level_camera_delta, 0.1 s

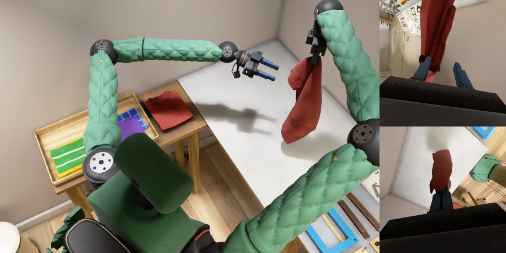R 412 1062 1030, 0 100 0, -30 0 -95, 3. L 299 1223 1117, 91 27 -32, 33 0 94, 52. Base. Camera 1620, -3 82 57, 100 4 0

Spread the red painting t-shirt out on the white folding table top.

R502500499500500500501 L521500494502500506495 B500500500
